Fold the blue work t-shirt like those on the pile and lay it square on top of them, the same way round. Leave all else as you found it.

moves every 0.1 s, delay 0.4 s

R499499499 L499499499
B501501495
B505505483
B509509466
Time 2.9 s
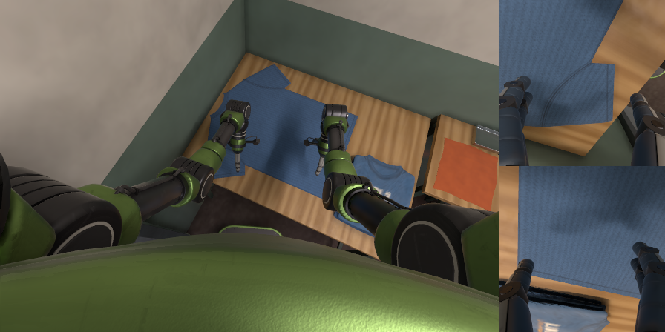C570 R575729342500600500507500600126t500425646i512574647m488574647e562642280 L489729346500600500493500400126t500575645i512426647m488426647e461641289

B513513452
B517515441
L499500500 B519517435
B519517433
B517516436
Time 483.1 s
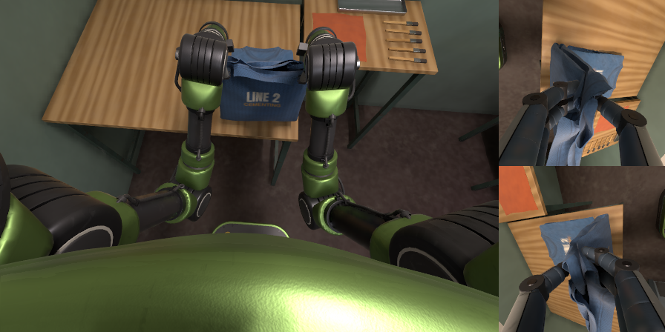C570 R538619359501591541484541410002t500489646i512507647m488509648e546646272 L482619363504591541497459591004t500512646i512491648m488492647e458645279

hold
hold
hold
hold
hold
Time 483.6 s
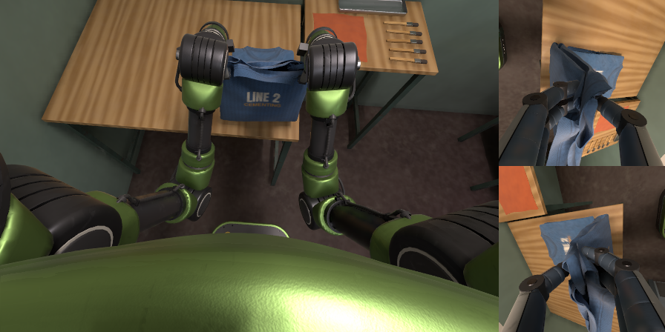C570 R538619359501591541484541410002t500489646i512507647m488509648e547646272 L482619363505591541497459591004t500512646i512491648m488492647e459645278

hold
R500502501 L501502500
R501505503499500500500 L501506502499500500500
R502508505498499500500 L502508504498499500500
R502509507498499500500 L502509505498499500500
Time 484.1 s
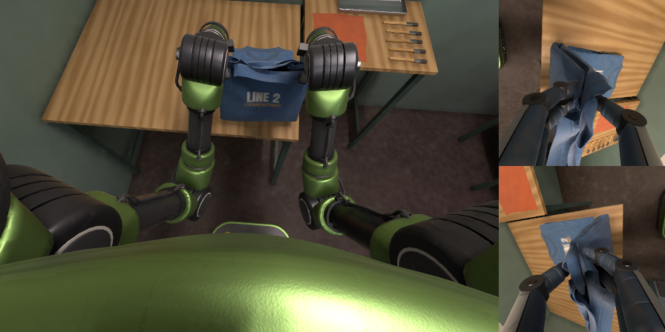C570 R538619359501591541484541410002t500489646i512507647m488509648e547646272 L482619363505591541497459591004t500512646i512491648m488492647e460645278

R502510509498499500500 L502509507498499500500
R502511510498500501500 L503511508498500501500
R502511512498500501500 L502511510497500501500
R503510514497500500500 L502511512497499500500
R503510516497499500500 L501510514497499500500
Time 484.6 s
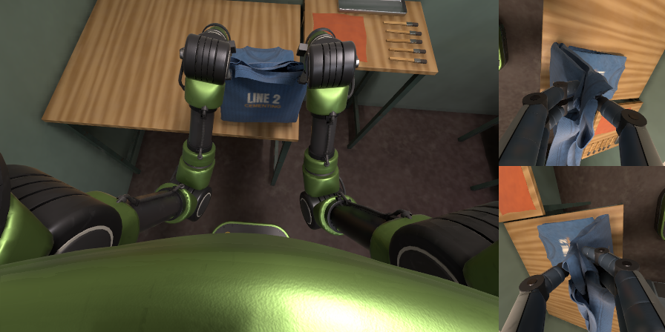C570 R539623362501592539485538409002t500489646i512507647m488509648e548646272 L483623365504592539496461592004t500512646i512491648m488492647e459645278

R502510517496499500500 L501510516496499500500
R502509520495499501500 L501509519495500500500
R502508523494500501500 L501508522494500500500
R502507526493500500500 L502506526493500501500
R501506528493500500500 L502506528492500501500
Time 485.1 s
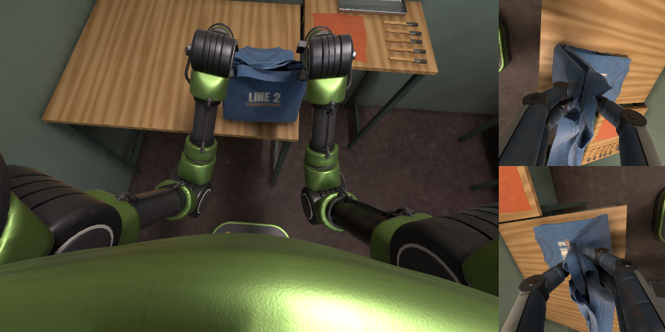C570 R540628369500594534486533407002t500490646i512507647m488509648e549644275 L484628372503594534496466594004t500512646i512491648m488492647e460644281

R501506528492500500500 L502506529492500500500
R501506527493500501500 L502506529493500500500
R501506525493500500500m500476488 L501507526493500500500
R501506523494500500500 L501508523494500500500
R501507522494499500500 L500508521494500500500
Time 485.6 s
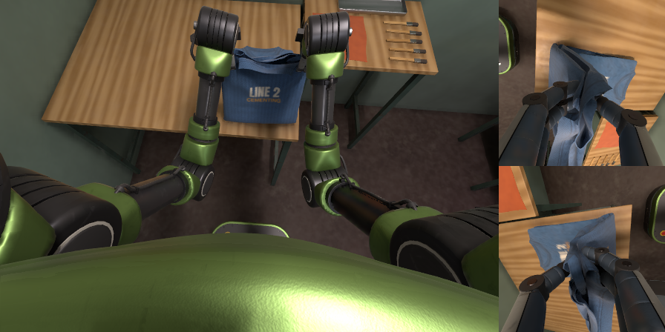C570 R541632381499597523486522404002t500490646i512507647m488509648e548639287 L485632383502597522496478597004t500512645i512491648m488492647e462639293

R501507521495499501500 L501508520495500500500
R501507520495500501500 L501507520495500500500
R501507518496500500500 L500508518496500500500
R501507516496500500500 L500507516496500500500
R501507514497500500500 L500506514496500500500
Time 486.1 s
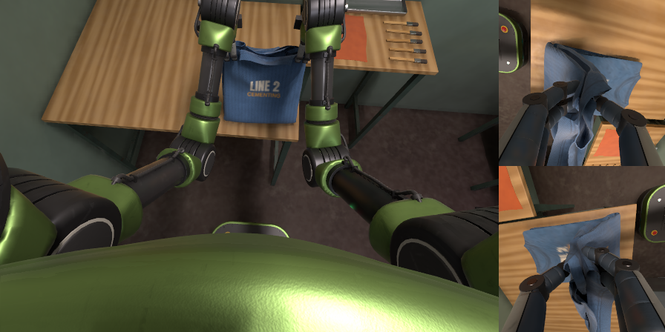C570 R541636392499599512486512402002t500490646i512508647m488509648e548632297 L485636394502599512496488599004t500512645i512490648m488492647e463632302

R500505512497500500500 L501504512497500500500
R500505510497500500500 L501503510498500500500
R500502506 L501501506
R500501502 L500500502499500500500
hold
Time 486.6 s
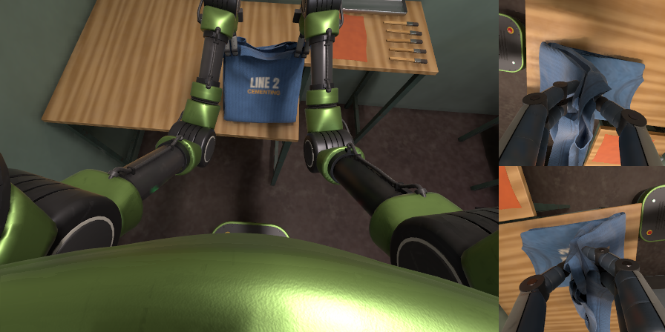C570 R542640399499600505486505401001t500490646i512508647m488509648e548626303 L486640402502600505496495600004t500512645i512490648m488492647e464627309

hold
hold
hold
L500499499
hold
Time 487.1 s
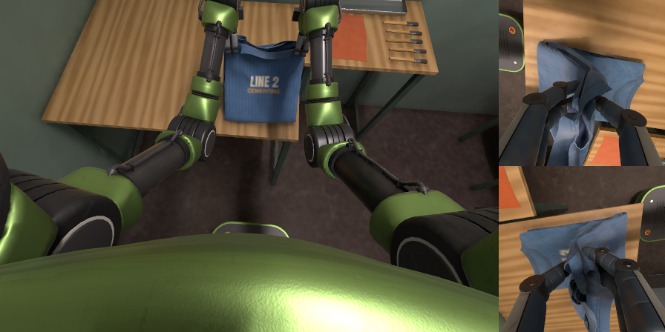C570 R542640401498600504486503401001t500490646i512508647m488509648e548625305 L486640404502600503497497600004t500512645i512490648m488492647e464625310

hold
R500499497 L500499498 B501500500
R500499496 L500499496 B502500500
R499499495 L499499495 B504500500
R499499494 L499499494 B505500500
R499499493 L499499493 B506500500
R500499491 L499499491 B507500500
R499499489 L499499489 B508500500
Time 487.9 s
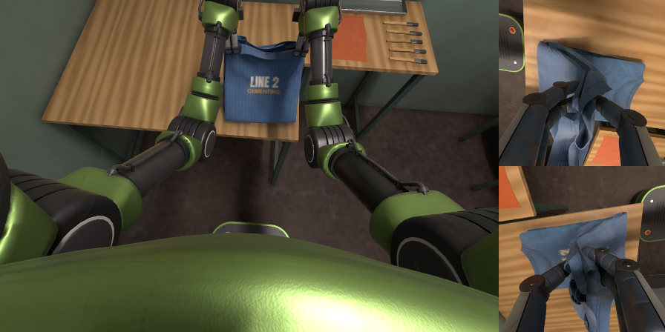C570 R542640401498600504486503401001t500490646i512508647m488509648e548625305 L486640403502600503497497600004t500512645i512490648m488492647e464626310

R499499488 L499499488 B509500500
R499499487 L499499487 B510500500
R499499486 L499499486 B511500500
R499500485 L499499485 B512500500
R499499484 L499499484 B513500500
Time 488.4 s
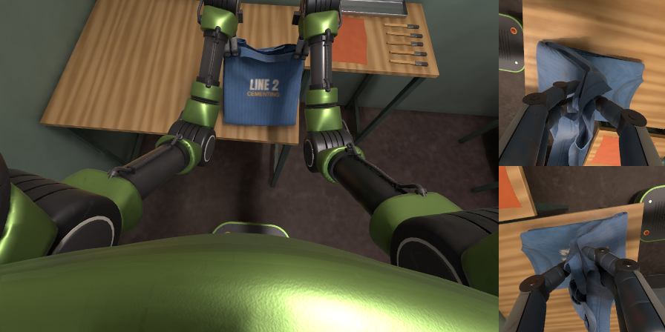C570 R541640397498600504486504401001t500490646i512508647m488509648e548627302 L485640399502600504497497600004t500512645i512490648m488492647e463628308

R499500483 L499499483 B514500500
R499499482 L499499482 B514500500
R499499481 L499500481 B515500500
R499499481 L498499481 B515500500
R499499481 L498499480 B516500500
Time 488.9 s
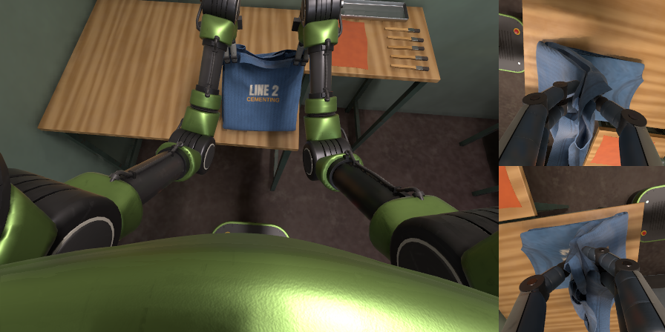C570 R541640390498600504486504401001t500490646i512508647m488509648e548631298 L485640393502600504496496600004t500512645i512490648m488492647e463631303

R498500480 L499499480 B516500500
R498499479 L499499479 B517500500
R498499479 L499499480 B517500500
R499499479 L498499479 B517500500
R499499479 L498500479 B516500500
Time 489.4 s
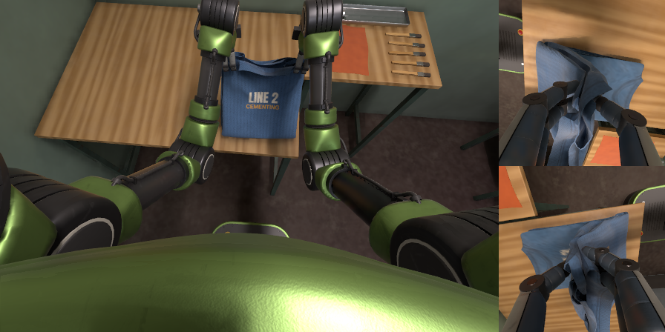C570 R540640382498600504486504401001t500490646i512508647m488509648e548635292 L484640385502600504496496600004t500512645i512490648m488492647e462635298

R499499479 L498499479 B516500500
R498499478 L498499479 B517500500
R498499479 L498499479 B517500500
R498500480 L499500480 B516500500
R499499481 L499499481 B515500500
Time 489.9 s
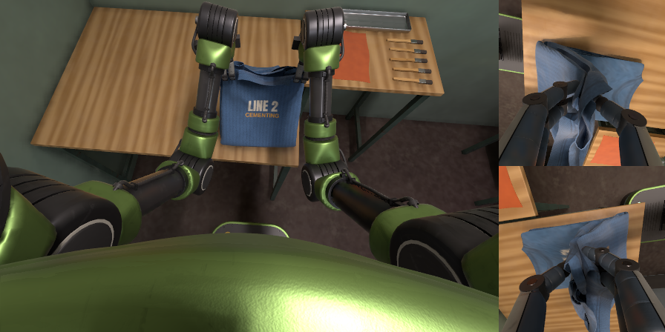C570 R540640373498600504486504401001t500490646i512508647m488509648e548639286 L484640375502600504497496600004t500512645i512490648m488492647e461639292

R499499481 L499499480 B515500500
R499499481 L499499481 B515500500
R498499482 L499500482 B514500500
R498499483 L498499484 B513500500
R499499484 L498499484 B512500500
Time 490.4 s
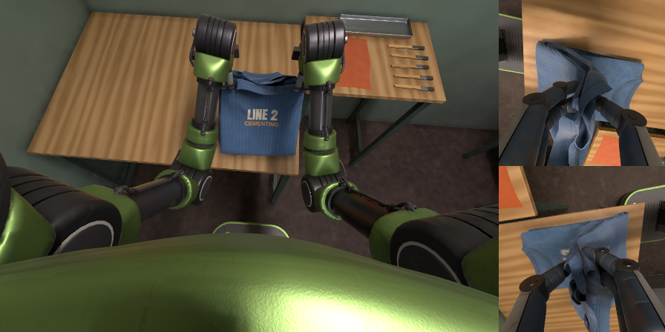C570 R539640364498600504486504401001t500490646i512508647m488509648e549642280 L483640367502600504496496600004t500512645i512490648m488492647e460642286

R499499485 L499499485 B512500500
R499499486 L499499486 B511500500
R499499488 L499499487 B510500500
R499500488 L499500488 B508500500
R499499489 L499499489 B507500500
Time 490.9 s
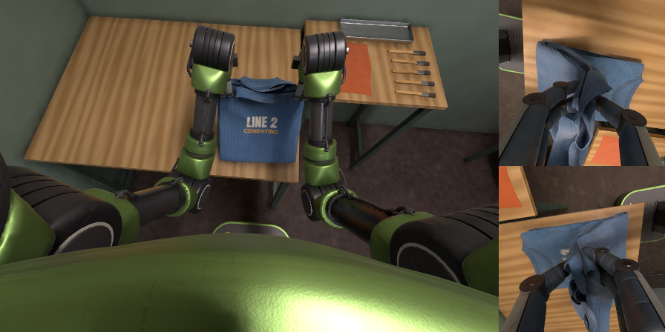C570 R538640357498600504486504401001t500490646i512508647m488509648e549644275 L483640360502600504496496600004t500512645i512490648m488492647e459644282

R499499490 L499499491 B506500500
R500499492 L499499492 B506500500
R500500494 L500499494 B505500500
R500500496 L500500496
L500499497 B501500500
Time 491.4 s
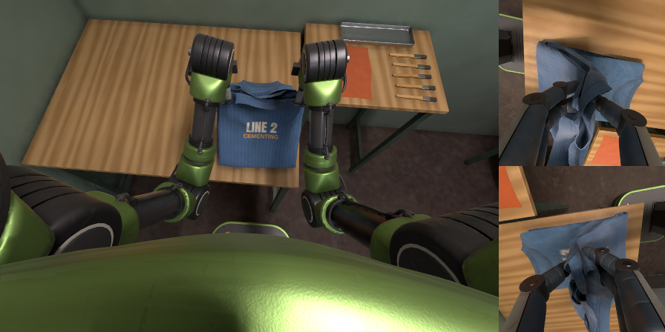C570 R538640352498600504486504401001t500490646i512508647m488509648e549646272 L482640355502600504496497600004t500512645i512490648m488492647e458646278

hold
R499498497
hold
R500499499 L500500499
hold
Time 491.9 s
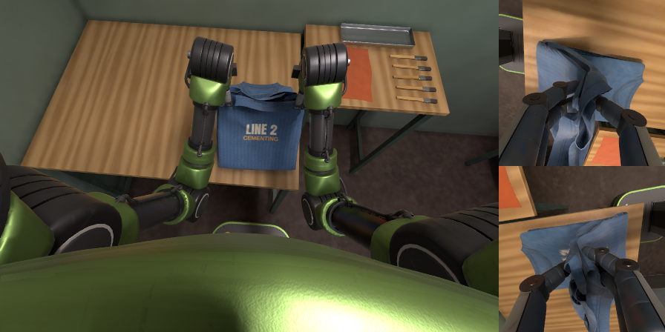C570 R538640351498600504486503401001t500490646i512508647m488509648e549646271 L482640353502600503496497600004t500512645i512490648m488492647e458646277

hold
hold
hold
R500503504499500500500 L500503504499500500500
R500507509497500500500 L500506510497500500500
R500510514496500500500 L500510515496500500500
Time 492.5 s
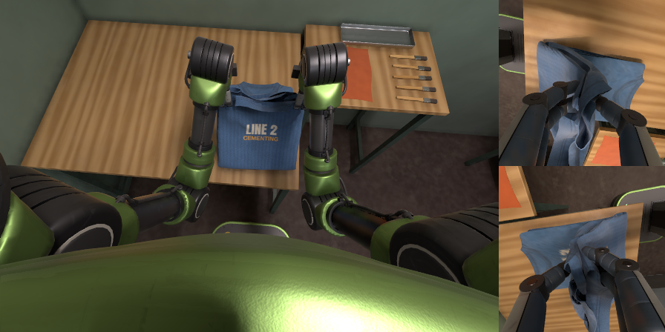C570 R538640351498600504486503401001t500490646i512508647m488509648e549646271 L482640353502600503496497600004t500512645i512490648m488492647e458646277

R500511516495500500500 L499511518495500500500
R500512518495500501500 L499513519495500500500
R500514519495500501500 L500513520495500500500
R500515521494500501500 L500515520494500501500
R500516522494500500500 L500515521494500501500
R500518522494500500500 L500517522494500500500
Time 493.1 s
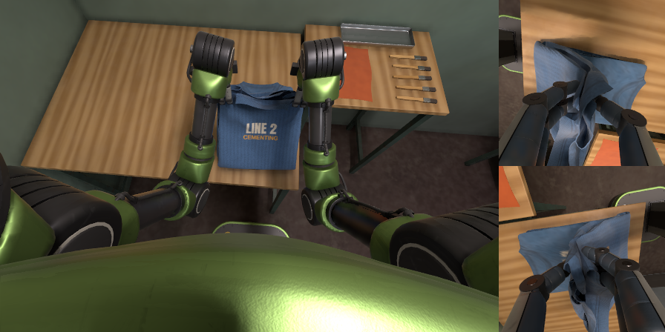C570 R538644356498600498486498401001t500490646i512508648m488509648e549644276 L482644359502600498497502600004t500512645i512490648m488492647e458644282

R499520522493500500500 L500518523494500500500
R499521522493500501500 L501520523493500500500
R499522522493500501500 L501521523493500500500
R500523523494500500500 L501522524493500500500
R501523523494500500500 L500524523494500501500
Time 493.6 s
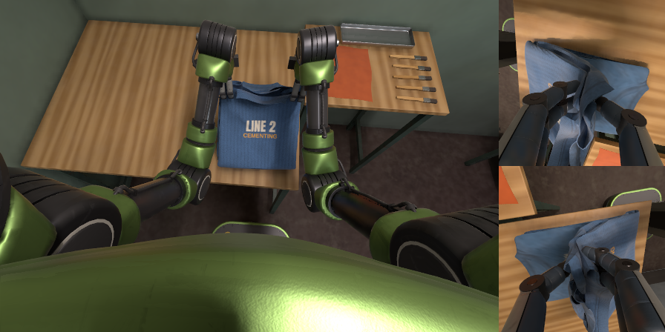C570 R538652366498599488486488402001t500490645i512508648m488510648e548640284 L482652369501599488497512599004t500512645i512490648m488491647e459641290

R501523523494500500500 L500524522494500501500
R501524522493500501500 L501524521494500500500
R501522520494500501500 L501522520494500500500
R502521518494500501500 L500520518494500500500
R502519516495500500500 L500518516495500500500
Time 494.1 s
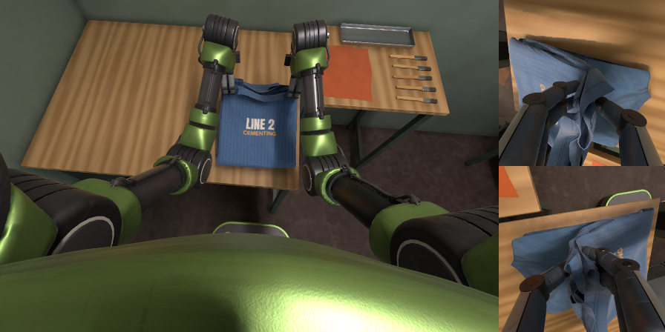C570 R538663376497597476486476404001t500491645i512508648m488510648e548634293 L483663380500597476497524597004t500511645i512490648m488491648e461635299

R501517514497500500500 L501517514496500500500
R500515512498500500500 L501516512497500500500
R501513511498500500500 L501514511498500500500
R501511510498500500500 L500512510498500500500
R500510509498500500500 L500511509498500500500
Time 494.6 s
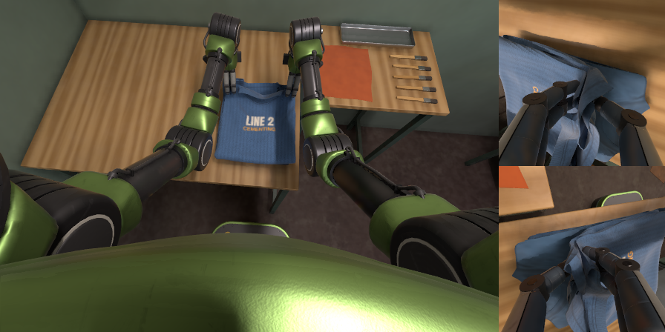C570 R538673385496594466487466407001t500491645i512508648m488510648e548626303 L483673388500594466497534594004t500511645i512490648m488491648e462628308

R500510508498500500500 L500509508498500500500
R500508506498500500500 L500508506498500500500
R500506505 L500506505498500500500
R500504503499500500500 L500505504
R500502502
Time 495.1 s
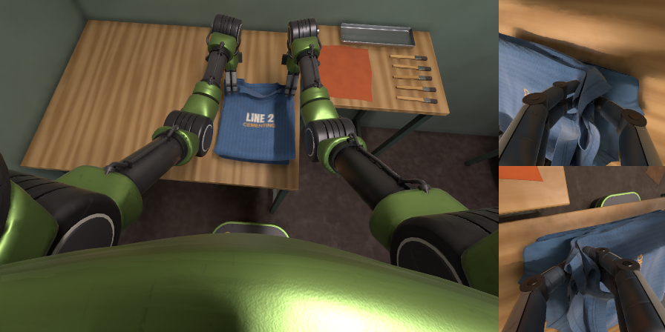C570 R539679390496592462487462409001t500491645i512509648m488510648e548620310 L483679393500592462497538592004t500511645i512490648m488491648e463621315

hold
hold
hold
hold
hold
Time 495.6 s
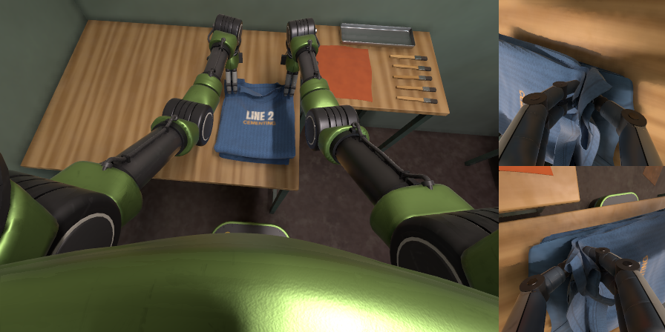C570 R539682392496591460487459410001t500491645i512509648m488510648e548616313 L483682396499591459497541591004t500511645i512490648m488491648e463618318

R501499500 L500500500
R501500501 L500500501
R501500502501500500500 L500500502501500500500
R501500502502500500500 L500501502502500500500
R501500502 L500501503
R501500502502500500500 L500501503502500500500
R501500503 L500500503
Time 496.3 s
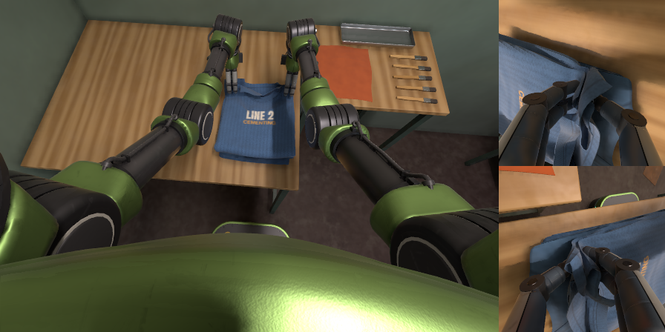C570 R539682393496592460487460409001t500491645i512509648m488510648e548615314 L483682396500592460497540591004t500511645i512490648m488491648e463617318

R501501502 L500501501
R501500501501500500500 L500500500501500500500
hold
L500499499
hold
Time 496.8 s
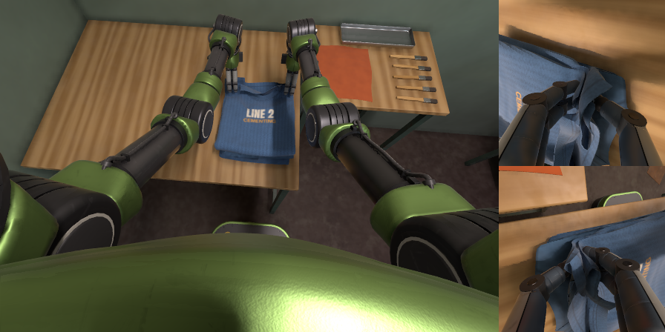C570 R539683395496592462487462409001t500491645i512509648m488510648e548614314 L483683398500592462497538592004t500511645i512490648m488491648e463616319

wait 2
Rt500522488i500481490m500480490 Lt500478488i500520490m500518490
Rt500500497i500502497m500501497 Lt500498497i500499497m500498497
Rt500475501i500520500m500524499 Lt500523501i500476499m500475500
Rt500470501i500527500m500531499 Lt500532501i500468499m500469500
Rt500467500i500527500m500530499 Lt500533500i500469499m500469499
Rt500482499i500520499m500517499 Lt500517499i500484499m500483499
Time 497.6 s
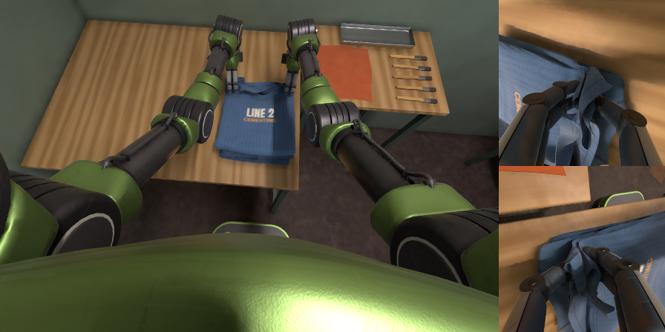C570 R539683395496593463487462408002t500491645i512509648m488510648e548615314 L484683398500593463497537593004t500511645i512490648m488491647e463616319

Rt500492500 Lt500505499m500493499
Rt500499500m500502500 Lm500499500
hold
hold
Lt500500501
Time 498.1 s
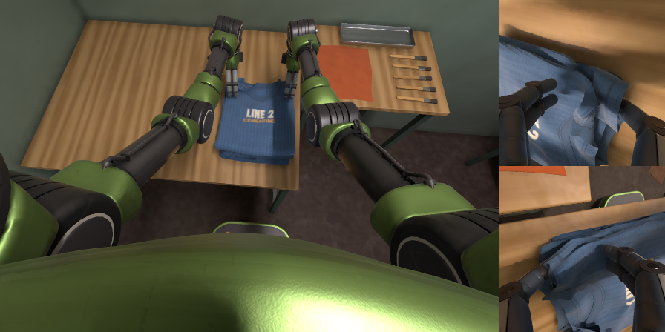C570 R539683395496593463487463408068t500456645i512540647m488542646e548615314 L484683398500593463497537593071t500545645i512457646m488457646e463617319

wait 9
R500498498
R500498497 L500498498
hold
hold
hold
hold
R500496502t500496500i500504500m500504500 L500496501t500504500i500496500m500495500
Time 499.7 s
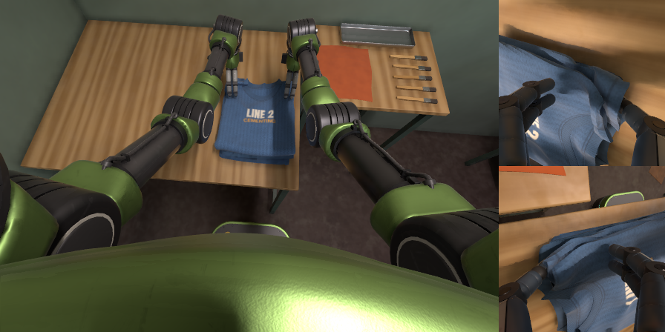C570 R539683395496593463487463408070t500456645i512543647m488543647e548615313 L484683398500593463497537593071t500545646i512457646m488457646e463617318

R500494505t500487500i500512500m500512500 L500493504t500513500i500487500m500487500
R500492507501500500500t500483500i500517500m500517500 L500491507501500500500t500516500i500483500m500483500
R500491507502500500500 L500491508502500500500
R501488505503500500500 L500489507503500500500
R501485503503500500500 L500487503503500500500
R501481502503500500500 L500481501503500500500
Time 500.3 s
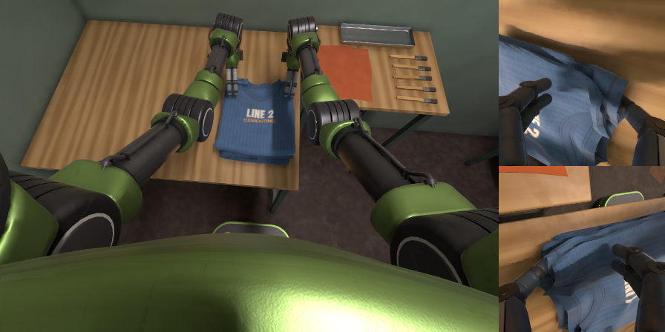C570 R539682397496593463487463408091t500445646i512553647m488553647e548613315 L484681400500593463497537593092t500555646i512446647m488446647e464615320

R500475502503500500500 L500476501503500500500
R499470500504500500500 L499471500504500500500
R499467498505500500500 L499468499505500500500
R501466495505500499500 L498466496505500500500
R504465492505500499500 L496465493505500499500
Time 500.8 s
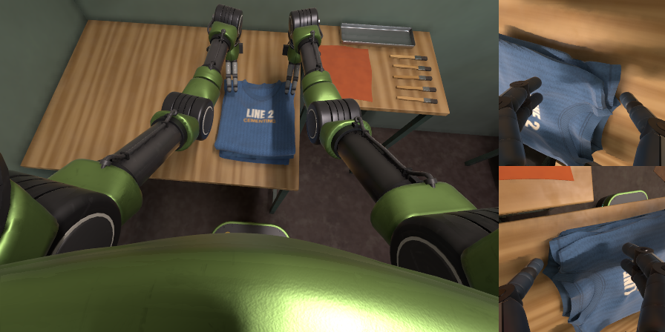C570 R540674399496594467487467407104t500439645i512560647m488560647e548614315 L484675402500594467497533594104t500561646i512440647m488440647e464615320

R507464487506500500500 L492464489506500499500
R510465483507500500500 L488465485507500500500
R512467478507500500500 L486467480508500500500
R514471475507500499500 L484470476508500500500
R515474472507500499500 L483475473507500500500
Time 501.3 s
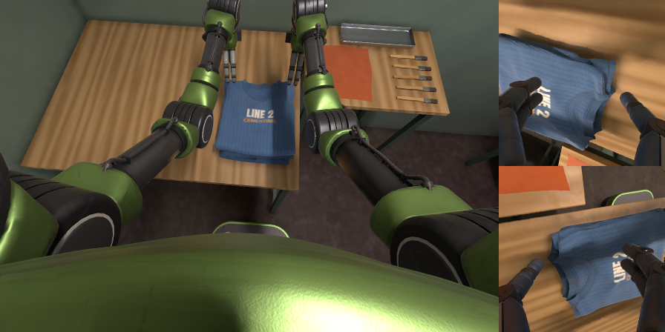C570 R541659398497597476486475404105t500439645i512560647m488560647e549619310 L482660401500597475497525597104t500561646i512440647m488440647e462621315

R515478471507500499500 L482479472507500500500
R514482473507500500500 L484483474506500500500
R512487476506500500500 L486487477505500500500
R507492484 L491492485503500500500
hold
